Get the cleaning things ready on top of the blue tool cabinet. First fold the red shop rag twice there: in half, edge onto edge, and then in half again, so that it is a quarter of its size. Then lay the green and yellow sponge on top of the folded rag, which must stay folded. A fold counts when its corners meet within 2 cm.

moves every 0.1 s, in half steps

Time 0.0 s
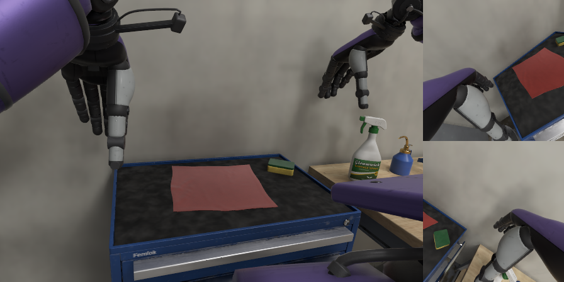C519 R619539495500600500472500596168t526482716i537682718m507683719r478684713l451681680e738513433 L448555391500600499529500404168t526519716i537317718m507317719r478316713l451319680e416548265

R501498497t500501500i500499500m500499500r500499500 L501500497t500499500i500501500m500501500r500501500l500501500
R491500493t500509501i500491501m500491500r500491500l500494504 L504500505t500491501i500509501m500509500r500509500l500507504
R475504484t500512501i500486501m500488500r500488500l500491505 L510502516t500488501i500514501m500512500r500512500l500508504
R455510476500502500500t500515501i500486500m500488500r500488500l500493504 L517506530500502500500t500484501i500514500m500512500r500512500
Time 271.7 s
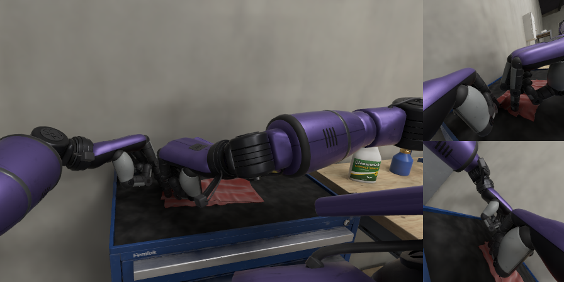C519 R474605425477588540430456556000t537577640i529587719m511576630r482570615l461568605e632540412 L463606442559579517465544417000t537423640i530416718m511424630r482430615l461432605e421571284

R508500480i500502501
R508500480
R508500480i500499500
R508500482i501495498
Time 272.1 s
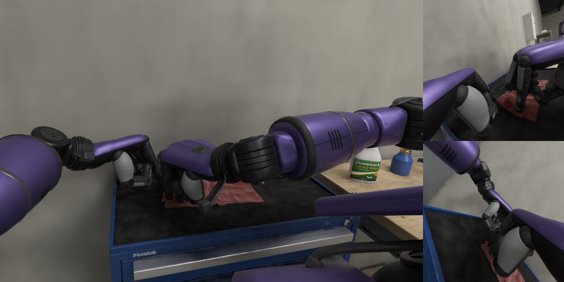C519 R476605421476588541430456556000t537577640i529589720m511576630r482570615l461568605e632539412 L463606442559579517465544417000t537423640i530416718m511424630r482430615l461432605e421571284

R508500482i501494498
R506500483i501494498
R506500483i501494498 Li500499500
R506500483i500495499
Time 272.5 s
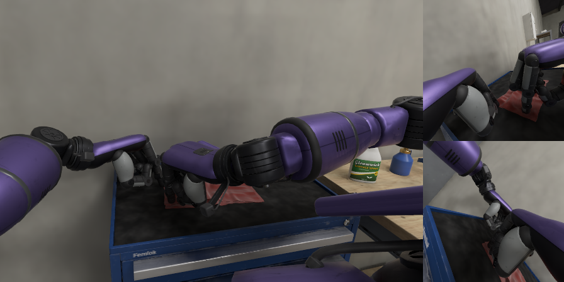C519 R477605418477588541430456556000t537577640i530585718m511576630r482570615l461568605e632539412 L463606442559579517465544417000t537423640i530415718m511424630r482430615l461432605e421571284

R507500485
R506500487 Li500501500
R505502490 Li499500500
Li500502500
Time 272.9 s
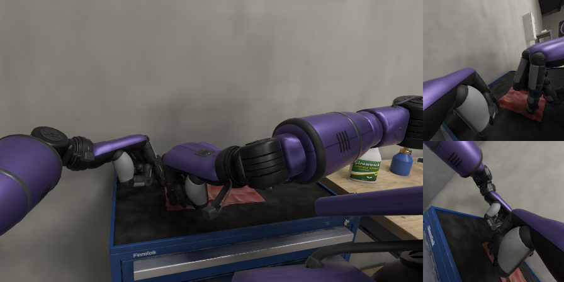C519 R478605416477588541430456556000t537577640i530582717m511576630r482570615l461568605e632539412 L463606442559579517465544417000t537423640i530416718m511424630r482430615l461432605e421571284

Li499500500
Ri500500499
Li500501500
Ri500501500 L501502497i499500500
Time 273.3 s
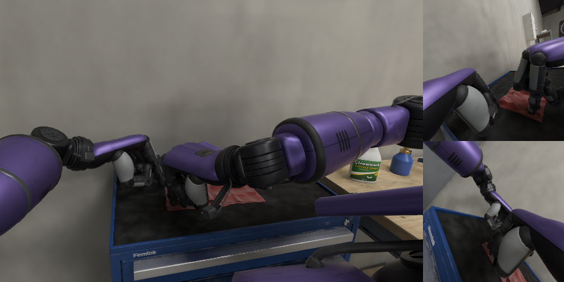C519 R478605416477588541430456556000t537576641i531581717m511576630r482570615l461568605e632539412 L463606442559579517465544417000t537423640i530416718m511424630r482430615l461432605e421571284

R499502498 L501498497
L502496495
Ri499503501 L505496490
Ri499504501 L507496485i500501500
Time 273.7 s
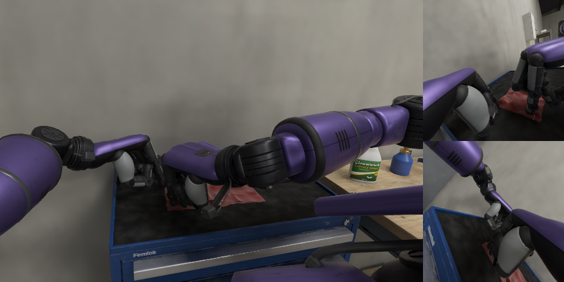C519 R478605416477589540430456556000t537576641i531581717m511576630r482570615l461568605e632538412 L463606441558579517464544417000t537423640i530415718m511424630r482430615l461432605e420571284

L510496479e502502510
Ri499505502 L510498479e502502510
L506498483
Ri499506502 L503500486
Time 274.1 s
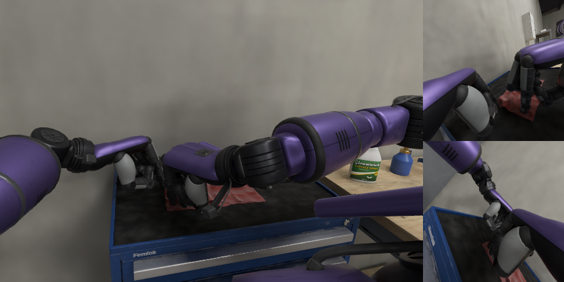C519 R478605415477589540430456556000t537577641i530583718m511576630r482570615l461568605e632539412 L465605438558580517465544417000t537423640i530416718m511424630r482430615l461432605e419569279

L502502493
L501504497
L499506498i500501500
hold
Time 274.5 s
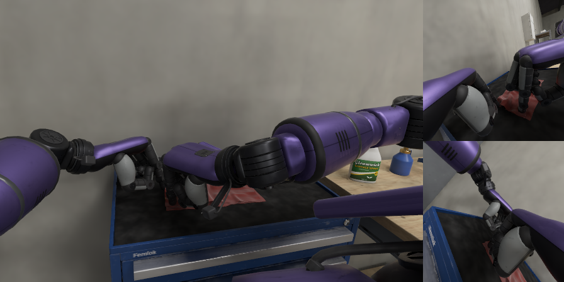C519 R478605415477589540430456556000t537577640i530586719m511576630r482570615l461568605e632539412 L465606437559579517465544418000t537423640i530417718m511424630r482430615l461432605e419569279

Ri500501500 L501506497i500499500
Li500499500
Ri500501500 L501506497
hold
R501502497i499503501 Li499497501
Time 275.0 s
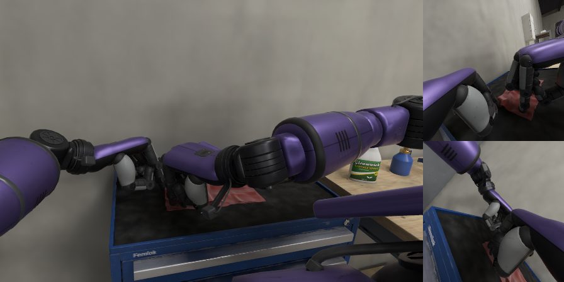C519 R478605416477589540430456556000t537577640i530583718m511576630r482570615l461568605e632539412 L465606437559579517465544417000t537423640i531418717m511424630r482430615l461432605e419569279

R504502492i499504501 Li499496501
R504500488i499503501
R505500485e503520503
R505502485e503518503
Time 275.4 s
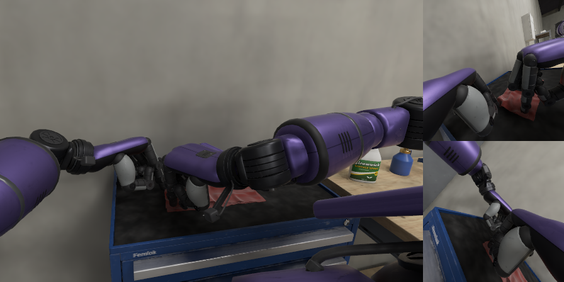C519 R479605413477589540430456556000t537577640i530586719m511576630r482570615l461568605e632539412 L465606437559579517465544417000t537423640i530418717m511424630r482430615l461432605e419569279

R505502485e500510500 Li499495502
R505500485i500498499e497510499
R505500485i500497499 Li499496501
R506502487i500498499 Li500499500
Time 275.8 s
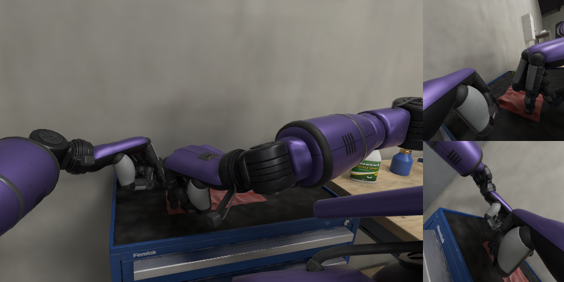C519 R480605411477588541430456556000t537577640i530587719m511576630r482570615l461568605e632540412 L465606437559579517465544418000t537423640i530414718m511424630r482430615l461432605e419569279

R503500490i500497499
R502500493
Ri500496499 Li500502499
Li500503499
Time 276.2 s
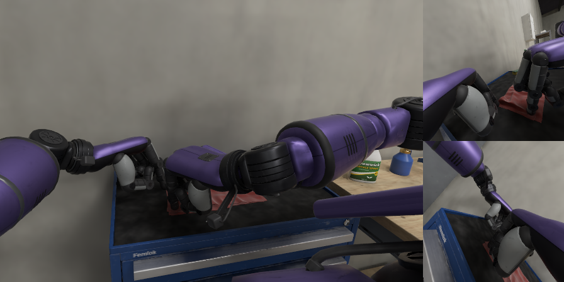C519 R480605410477588541430456556000t537577640i530585718m511576630r482570615l461568605e632539412 L465606437559579517465544418000t537423640i530414718m511424630r482430615l461432605e419569279

hold
Li500502500
Ri500497499 L501504497i500504499
L501498497i500503499
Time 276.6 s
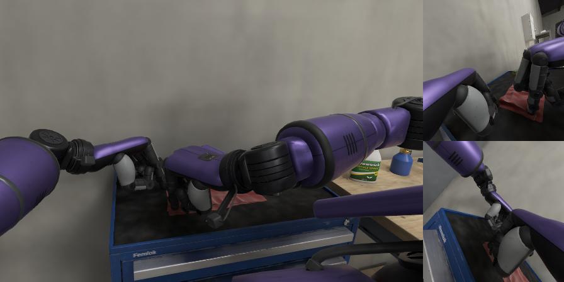C519 R480605410477589540430456556000t537577640i530585718m511576630r482570615l461568605e632539411 L465606437559579517465544418000t537423640i530415718m511424630r482430615l461432605e419569279

L492492495i500501500
Ri500497499 L479490489
R501496497 L469486479
R501490497 L472484470
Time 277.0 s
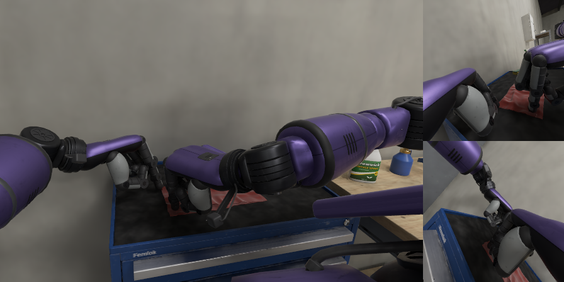C519 R480605410477589540430456556000t537577640i530582717m511576630r482570615l461568605e632539411 L460604435558579517465544417000t537423640i530416718m511424630r482430615l461432605e419568277

R497486491 L489482453
R492488477i500501500 L517482436
R489494470 L543490431e494482462
R491502476i500502501 L559502440
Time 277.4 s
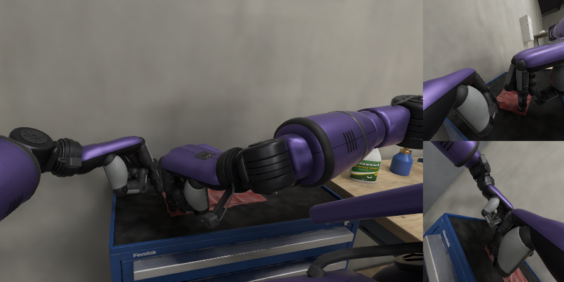C519 R478603405477589540429457556000t537576641i531580717m511576630r482570615l461568605e629538409 L465601422558580518465544417000t537423640i530416718m511424630r482430615l461432605e417563265

R496510489 L558510460
R499512498 L539516479
R500508500 L516516492
R500506500 L504516499
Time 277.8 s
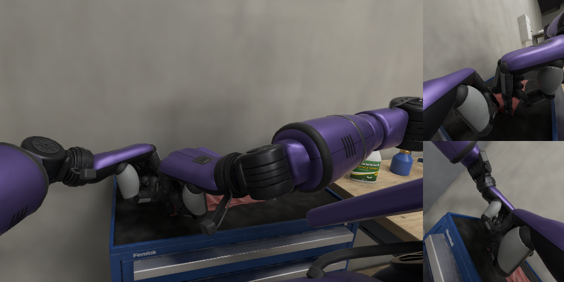C519 R478605405477589541430456556000t537577640i531583718m511576630r482570615l461568605e628539408 L472605418558580518465544417000t537423640i530416718m511424630r482430615l461432605e417560258

R501506497i499501500 L502510499
hold
hold
hold
Ri500499500 L499502504
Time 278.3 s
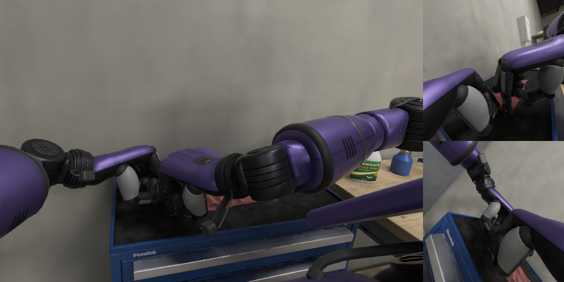C519 R478605405477588541430456556000t537577640i530584718m511576630r482570615l461568605e628539409 L472606419559579517465544417000t537423640i530416718m511424630r482430615l461432605e417561259

L497502510
L495500517
L495500521
L494502525
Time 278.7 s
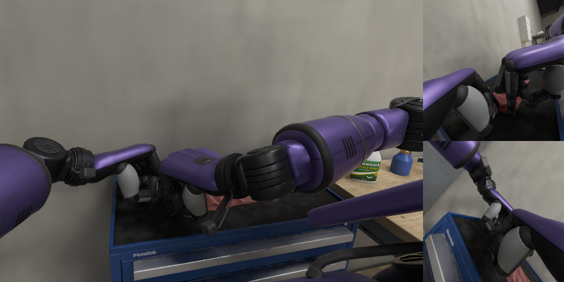C519 R478605405477588541430456556000t537577640i530584718m511576630r482570615l461568605e628539409 L472606422559579517464544417000t537423640i530417718m511424630r482430615l461432605e417563263

L494500525i500498500
L496500523
L496500518
L497500514i500501500
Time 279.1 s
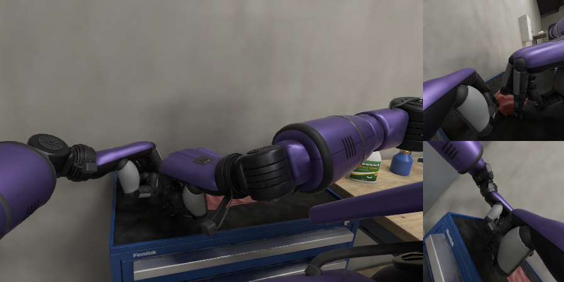C519 R478605405477588541430456556000t537577640i530584718m511576630r482570615l461568605e628539409 L471606427559579516464544417000t537423640i530417717m511424630r482430615l461432605e418566268

L498500511i500501500
L498500505i500502500
L498498501i500501500
L497490497i500503499
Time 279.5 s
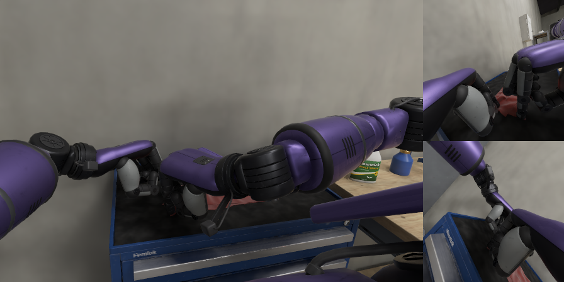C519 R478605405477588541430456556000t537577640i530584718m511576630r482570615l461568605e628539409 L470605429559579516464544417000t537423640i531419717m511424630r482430615l461432605e418567270

L492480496i499498500e502502523
L474472493e501498525
R501502497 L455474493i499496502
R502492499 L443488506i499495502
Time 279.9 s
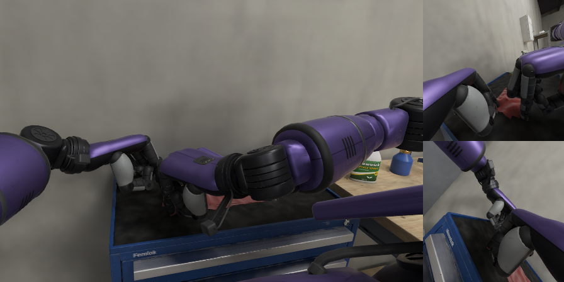C519 R478605405477588541430456556000t537577640i530584718m511576630r482570615l461568605e628539409 L466601428558579517464544417000t537423640i530417717m511424630r482430615l461432605e418564269

R503482501 L445502524i499495502
R507476508 L459506540i500498501
R511476513 L477506542
R508484510 L493502526i501504499
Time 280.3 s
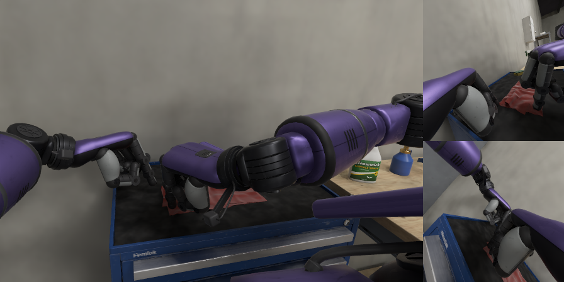C519 R479602406477588541430456556000t537577640i530584718m511576630r482570615l461568605e630537410 L456601434559579517465544418000t537423640i530412719m511424630r482430615l461432605e419568279

hold
hold
R502498495
R498498501 L503500497
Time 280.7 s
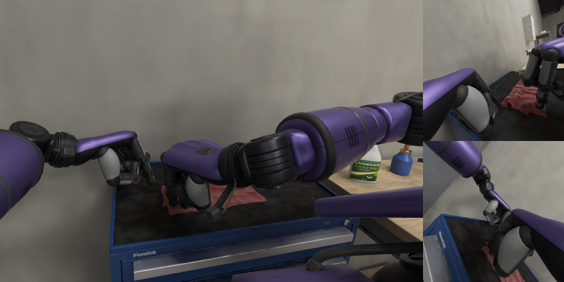C519 R479600407477589540429456556000t537577640i530584718m511576630r482570615l461568605e631536410 L455602437559579517464544417000t537423640i530416718m511424630r482430615l461432605e419568280

R480498516 L513504484
R463500526e485520488 L523508475
R462504529e483526487 L530510476
R470508524 L533510486
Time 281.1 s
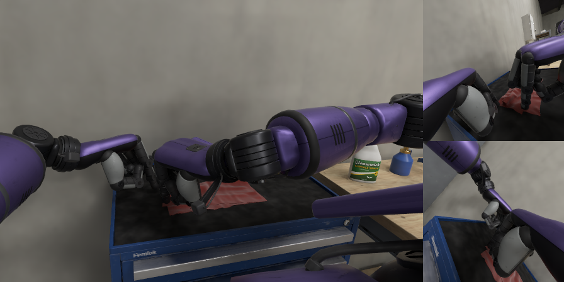C519 R473601412479589540429458556000t537577640i530583718m511576630r482570615l461568605e627537407 L459603433558580517465544417000t537423640i530416718m511424630r482430615l461432605e419567275

R487512516 L532508495
R495512504 L525504499
R499510498 L515502499e505512532
R501508497 L508504499e505512532
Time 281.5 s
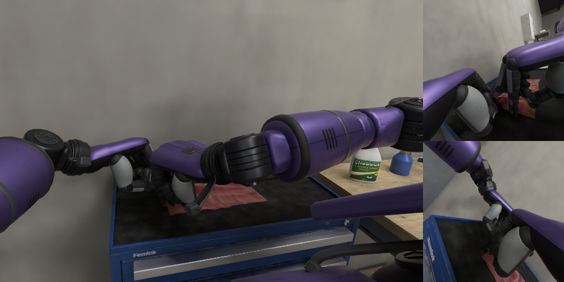C519 R471604415478589540429457556000t537577640i530583718m511576630r482570615l461568605e626539407 L465605433558580517464544417000t537423640i530416718m511424630r482430615l461432605e419568274

R502508499 L502506499e505514532
R502506499 L501506497
hold
hold
